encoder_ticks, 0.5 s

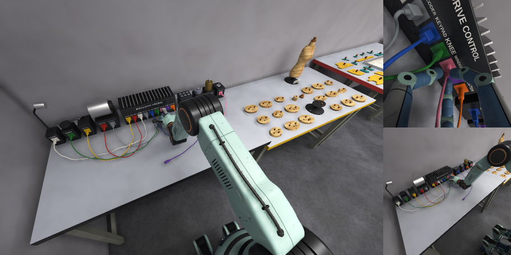R joints -8 58 89 6 -55 53, 748 89 49, 98 5 -18, 14 -83 54, 12, tips 0 -16 146, 12 7 145, -11 7 146. Torso joints 255. Base. Camera 47 181 681, 62 -24 -75, -37 -93 0
1957,2706,3058,2122,1419,2651,12,0,-16,146,12,7,145,-11,7,146,255,0,0,2048

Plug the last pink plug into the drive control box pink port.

1957,2705,3059,2122,1419,2651,25,0,-20,146,20,11,147,-17,9,147,255,0,0,2048
